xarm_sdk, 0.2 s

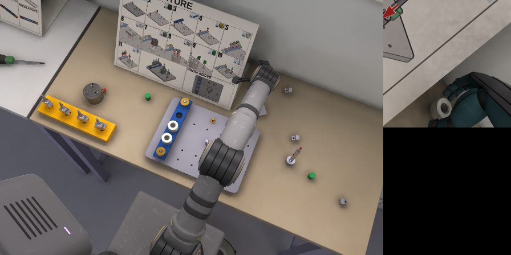R 659 8 28, 0 0 -100, 99 14 0, 46, tips 13 10 105, 17 69 106, 4 69 106. Base. Camera 9 -63 1126, 34 16 -93, 44 -90 1
arm.set_servo_cartesian([659.5, 7.6, 27.6, -179.9, -0.1, 98.2])
arm.set_gripper_position(480)
arm.move_thumb(13.0, 10.4, 104.6)
arm.move_index(17.5, 68.6, 105.7)
arm.move_middle(3.7, 68.6, 105.6)
base.move(0.0, 0.0, 0.0)

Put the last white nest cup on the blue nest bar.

arm.set_servo_cartesian([658.9, 7.3, 26.3, -179.9, -0.1, 98.2])
arm.set_gripper_position(482)
arm.move_thumb(13.7, 10.1, 104.5)
arm.move_index(17.5, 68.7, 105.8)
base.move(0.1, 0.1, 0.0)
